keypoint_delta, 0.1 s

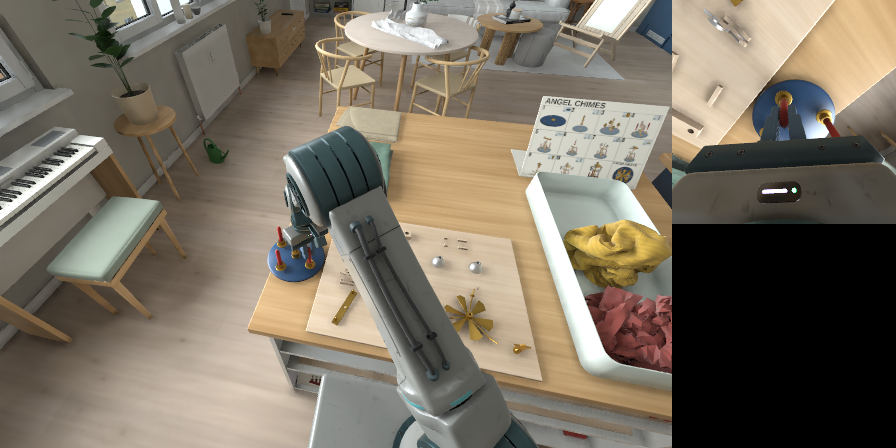R -78 700 517, 0 100 0, -82 0 -57, 11. Base. Head 10 48. Camera 782, 0 74 67, 100 0 0

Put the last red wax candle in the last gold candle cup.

R501506500491500494509500506
